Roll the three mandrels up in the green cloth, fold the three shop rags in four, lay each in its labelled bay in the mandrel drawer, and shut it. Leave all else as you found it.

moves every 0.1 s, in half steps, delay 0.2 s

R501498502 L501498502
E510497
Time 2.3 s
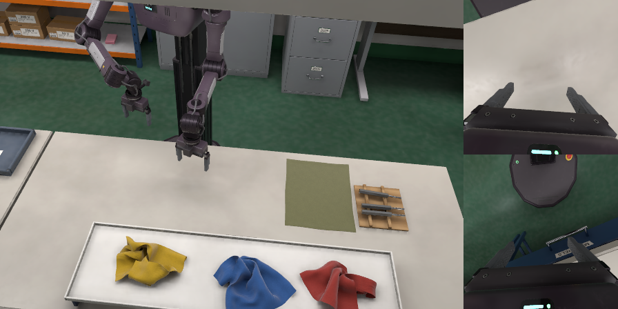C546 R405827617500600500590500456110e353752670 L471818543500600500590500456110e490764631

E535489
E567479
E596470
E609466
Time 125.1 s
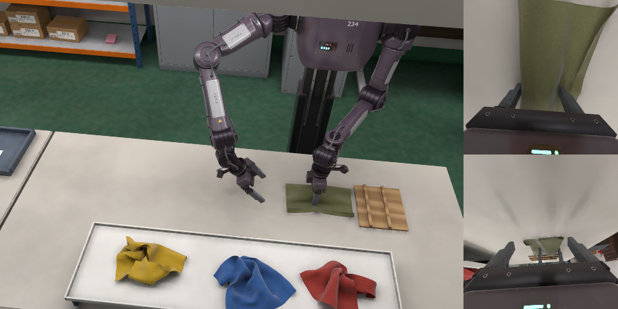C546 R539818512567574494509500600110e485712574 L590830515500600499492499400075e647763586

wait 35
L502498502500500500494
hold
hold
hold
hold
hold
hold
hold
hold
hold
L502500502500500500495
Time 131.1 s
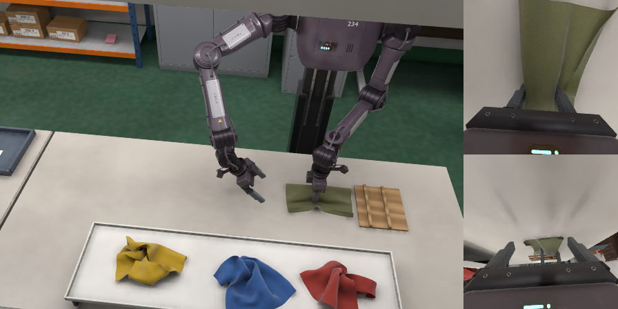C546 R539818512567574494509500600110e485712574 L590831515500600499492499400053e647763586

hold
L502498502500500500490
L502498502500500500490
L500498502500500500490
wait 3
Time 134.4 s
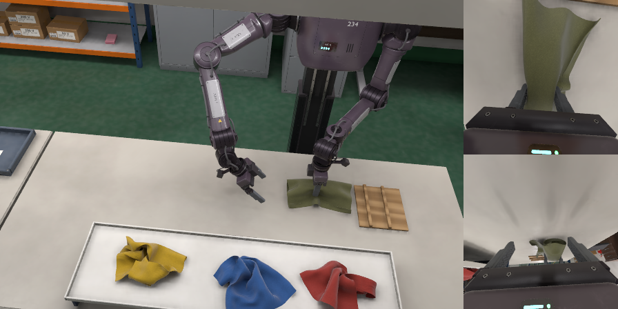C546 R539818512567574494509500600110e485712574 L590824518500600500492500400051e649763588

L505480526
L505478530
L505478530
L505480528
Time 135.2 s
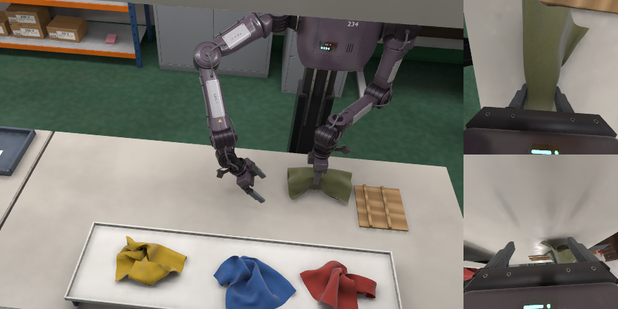C546 R539818512567574494509500600110e485712574 L591817529500600500492500400051e655765594

L505482530
L505484530e516500502
L505484532e516500502
L507486531e517500504
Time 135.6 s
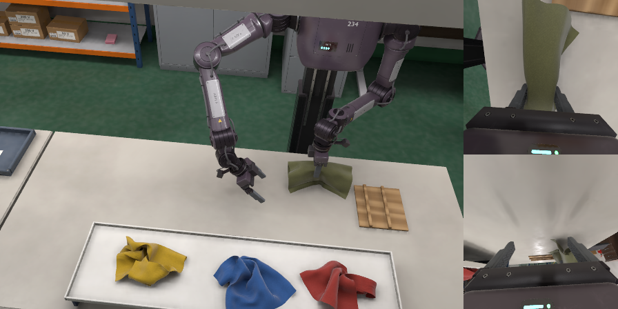C546 R539818512567574494509500600110e485712574 L592814536500600500492500400051e659765596

L505488532e515498507
L503488532e515498507
L503488532e515500507
L505488530e515500505
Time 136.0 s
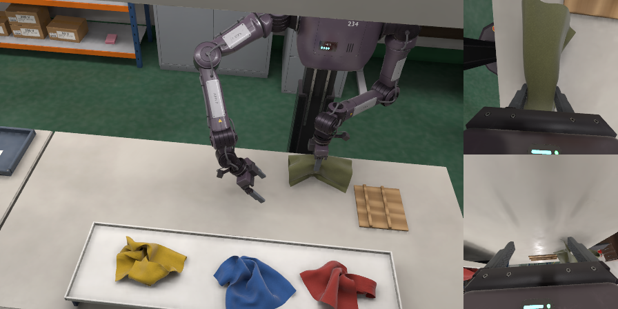C546 R539818512567574494509500600110e485712574 L592812543500600500492500400051e663764598

L505488530e515498505
L505490526e512498503
L504492520e508500501
L503494512
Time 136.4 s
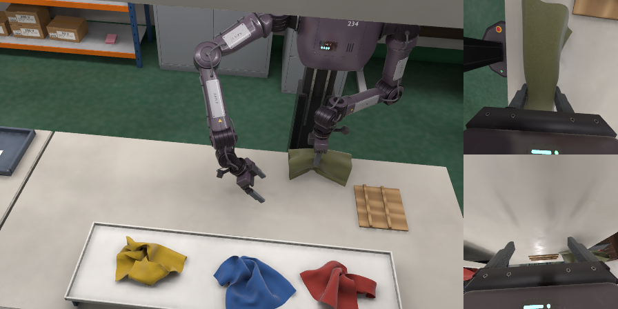C546 R539818512567574494509500600110e485712574 L593811548500600499492499400051e667764599

hold
hold
hold
hold
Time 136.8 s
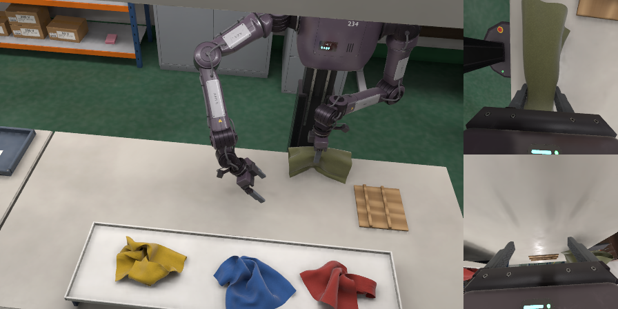C546 R539818512567574494509500600110e485713574 L593811549500600500492500400051e668764599

hold
hold
hold
hold
hold
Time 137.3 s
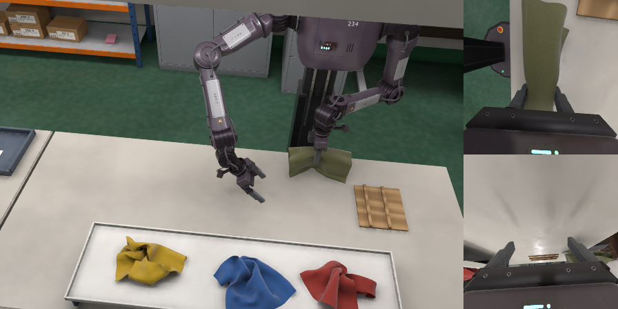C546 R539818512567574494509500600110e485712574 L593811549500600500492500400051e668764599

hold
hold
hold
hold
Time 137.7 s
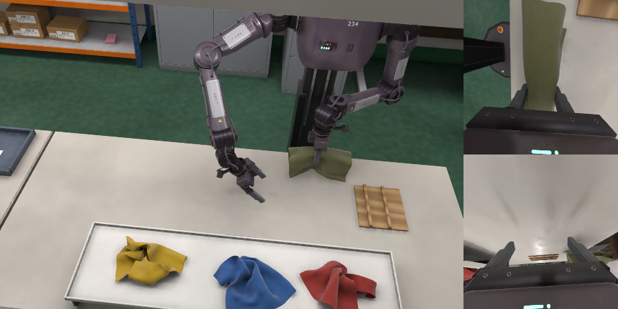C546 R539818512567574494509500600110e485712574 L593811549500600500492500400051e668764599

hold
L502498496
L499500492
L499502488
L500502484
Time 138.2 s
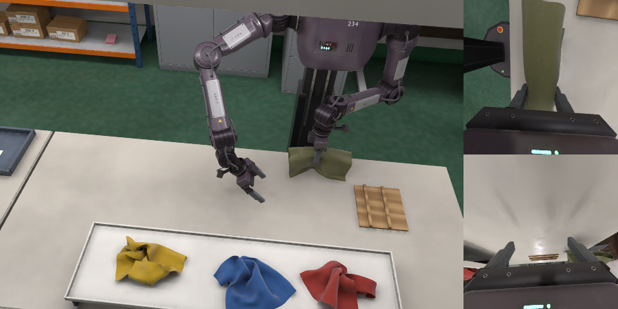C546 R539818512567574494509500600110e485712574 L593811549500600500492500400051e667764599

L500504482
L500504482
L500506480
L500506482
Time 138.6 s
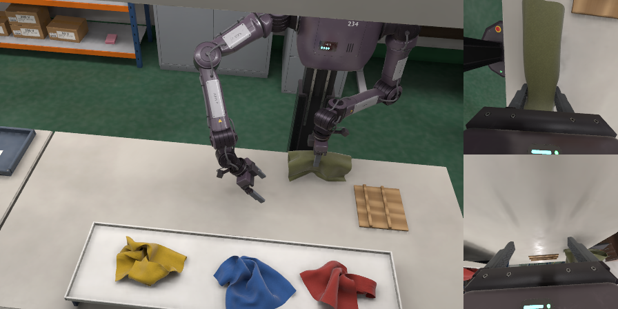C546 R539818512567574494509500600110e485712574 L592814544500600500492500400051e664765599

L500508484
L498506484
L498506484
L498508484
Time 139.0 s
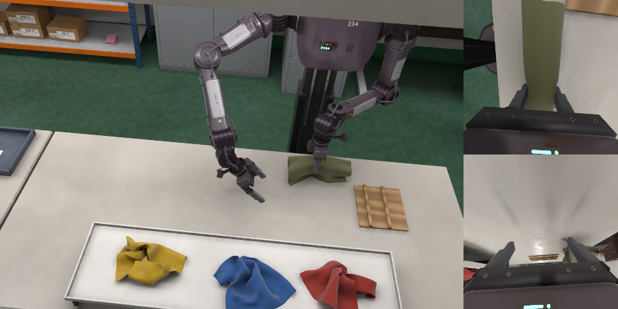C546 R539818512567574494509500600110e485712574 L592816540500600500492500400051e661765598

L500510482
L500510482
L500508482
L500506484
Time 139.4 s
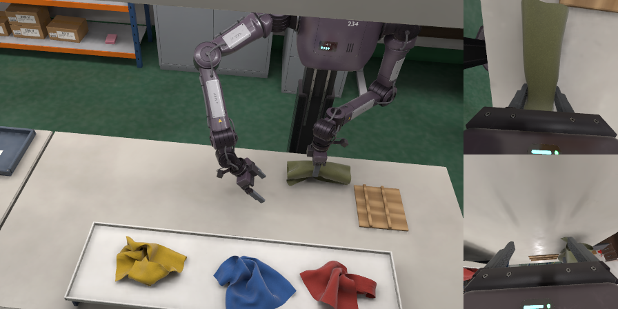C546 R539818512567574494509500600110e485712574 L591819536500600500492500400051e658765596

L498506484
L498508484
L500508482
L500506482
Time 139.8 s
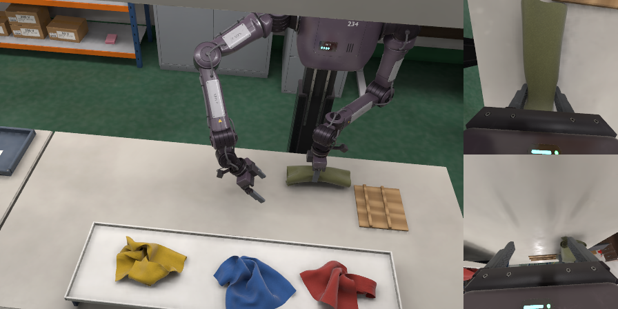C546 R539818512567574494509500600110e485712574 L591822532500600500492500400051e656765595

L500504482
L502504482
L502506482
L500506482
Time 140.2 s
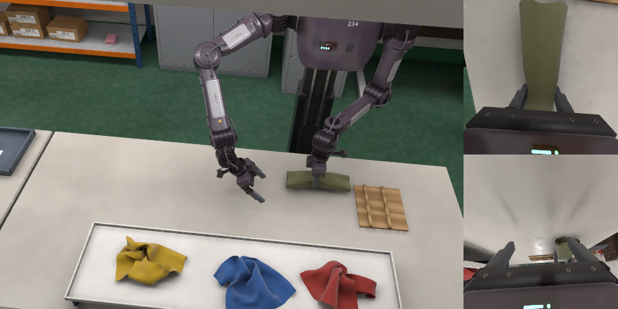C546 R539818512567574494509500600110e485712574 L591825527500600500492500400051e653764593

L501504486
L501500490
hold
hold
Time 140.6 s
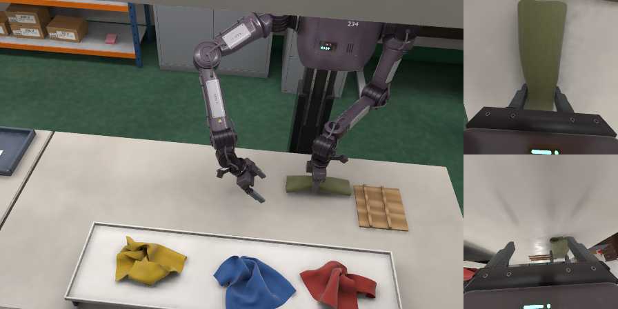C546 R539818512567574494509500600110e485712574 L590827524500600500492500400051e651764591

hold
L504496500
L504498496
L501500492
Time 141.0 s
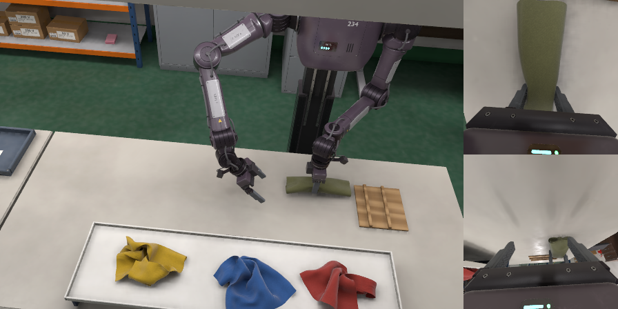C546 R539818512567574494509500600110e485712574 L591827523500600500492500400051e651764591

L499500492
L499500492
L501500492
L501502492
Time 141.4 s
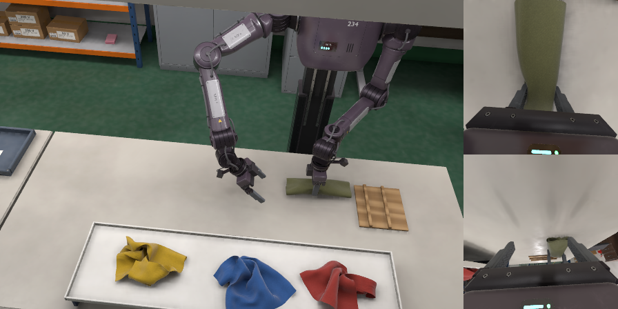C546 R539818512567574494509500600110e485712574 L590828521500600500492500400051e649764589

L501504494
L502504496
L502502498
hold
